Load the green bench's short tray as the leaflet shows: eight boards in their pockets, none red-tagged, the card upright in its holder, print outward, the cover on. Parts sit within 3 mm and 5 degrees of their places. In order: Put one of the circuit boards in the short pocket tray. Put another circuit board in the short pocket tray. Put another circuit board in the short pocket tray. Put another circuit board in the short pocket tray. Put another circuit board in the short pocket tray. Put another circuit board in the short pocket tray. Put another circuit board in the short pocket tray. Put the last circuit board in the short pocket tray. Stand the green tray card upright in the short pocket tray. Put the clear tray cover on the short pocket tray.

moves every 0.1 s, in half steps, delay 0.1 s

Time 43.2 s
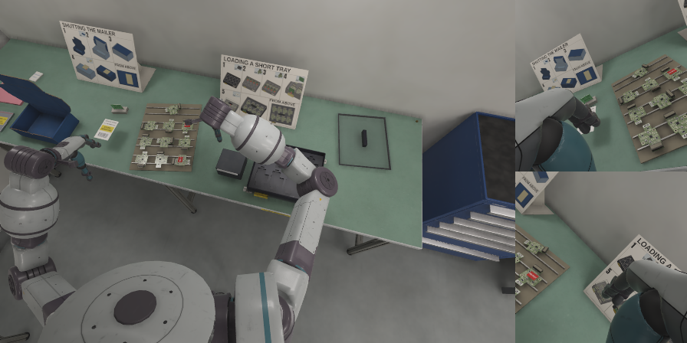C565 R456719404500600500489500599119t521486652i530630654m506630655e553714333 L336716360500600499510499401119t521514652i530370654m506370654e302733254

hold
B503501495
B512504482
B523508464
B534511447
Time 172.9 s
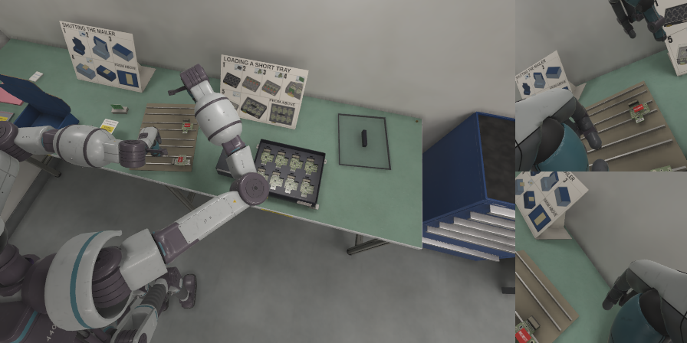C565 R425723445500600502466498594060t522501653i522607654m508555593e489709328 L386738389498599512521512403006t524461633i526423635m509445593e277684361

R368528525506462498500t500501500i500498500 L370496535493500498500e372492464
R370532522504462499500t500505500i500491500m500500499 L370498535e373494457
R368530523504460499500t500501500i500499500m501500500 L372498534494500500500e378494451
R368528525504460499500t500505500 L370496535494500500500e386492446
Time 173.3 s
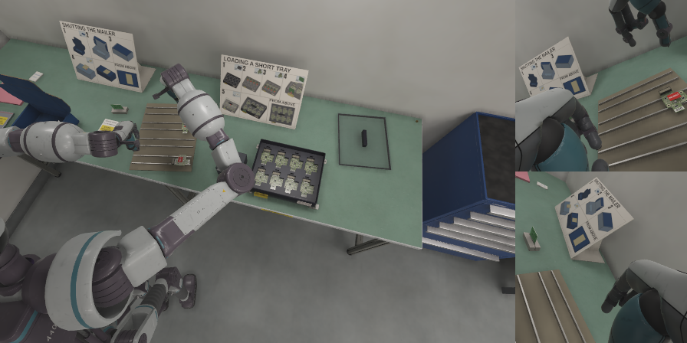C565 R399730449501600506442496581049t522508653i522601654m508555592e476715339 L360738396499600508521508403006t524461633i526423635m509445593e251683354

R370530524506462498500m500500501 L371498532494498500500e387492441
R370530524506462498500 L370498535496498499500e391508436
R368528523506460498500 L372498534496500499500
R368528523505460496500 L372498534494500500500
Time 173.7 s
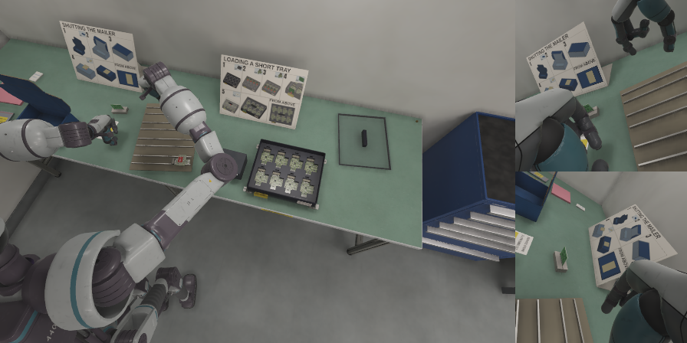C565 R372735454500600509422495562045t522513653i522602654m509555593e459718351 L334738402499600504522504402006t524461633i526423635m509445593e229682343

R368528523505462496500 L383498530496500499500
R370530524505462496500 L399500526496500499500e437494444
R370532524505462496500 L428500518e455492459
R370530524507462495500 L455496512
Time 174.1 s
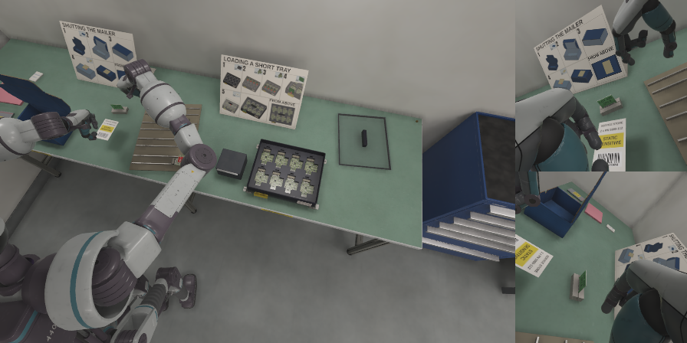C565 R346741459500599511408496538045t522513653i522602654m508555593e437719361 L310738408499600500521500402006t524461633i526423635m509445593e212683330

R372532521507462495500 L481500505
R376528522507464495500
R392528518505472496500e385466523
R412526515503478497500
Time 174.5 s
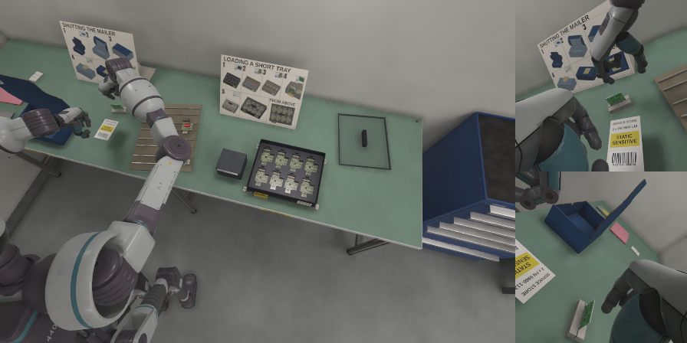C565 R320747464500599515401498512045t522513653i522602654m508555593e411715368 L304737410499600500522500402006t524461633i526423635m509445593e209682326

R444516510503488497500
R468512505502494499500
hold
R499502503
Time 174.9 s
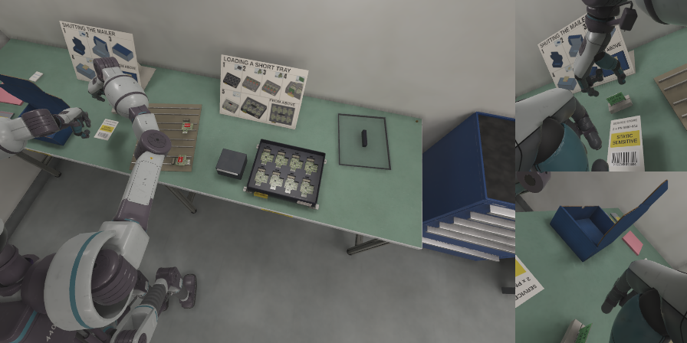C565 R306751466500599516400500502045t522513653i522602654m508555593e396710370 L304737409499600500522500402006t524461633i526423635m509445593e209682326

hold
hold
hold
hold
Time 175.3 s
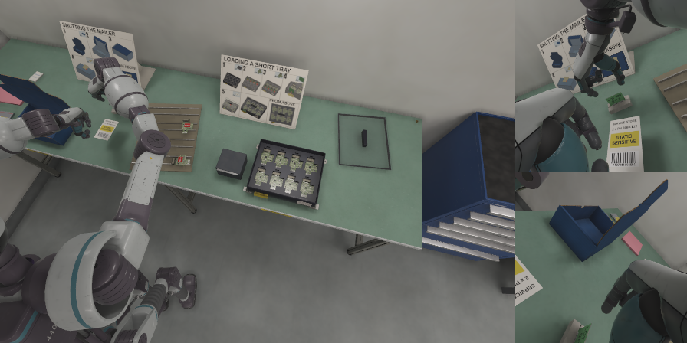C565 R306752466500599517400500502045t522513653i522602654m508555593e395710370 L304737410499600500522500402006t524461633i526423635m509445593e209682326

R500504500
R500510500
R500522500
R500530500
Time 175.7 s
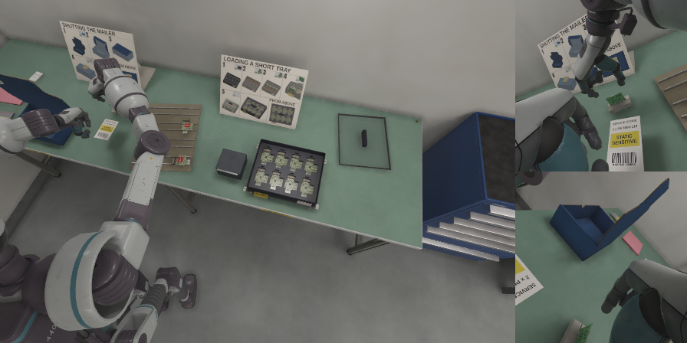C565 R306753466500599517400500502045t522513653i522602654m508555593e395711369 L304737409499600500522500402006t524461633i526423635m509445593e209682326

R500536500
R500534500
R500530500502500499500
R503522501
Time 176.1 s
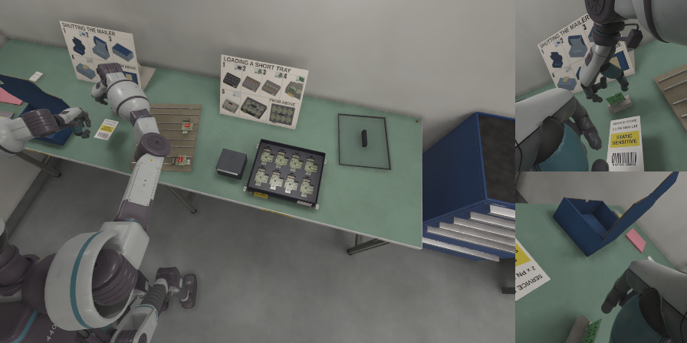C565 R306760466500599517400500502045t522513653i522602654m508555593e395713369 L304737410499600500522500402006t524461633i526423635m509445593e209682326

R503514501
R501508502
R500506500
hold
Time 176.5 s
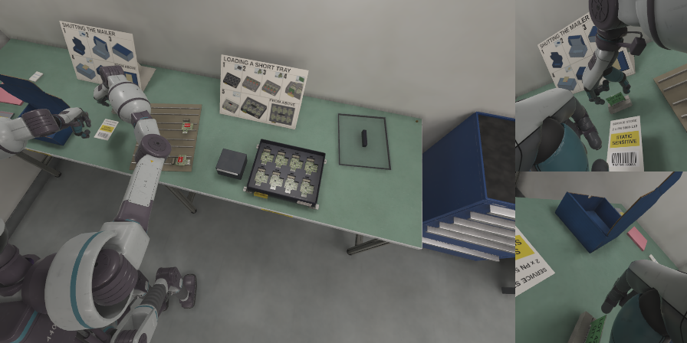C565 R306762466500598517400500502045t522513653i522602654m508555593e395715368 L304737410499600500522500402006t524461633i526423635m509445593e209682326

Rt500502500i500498500
Rt500505500i500495500
hold
Rt500505500i500495500
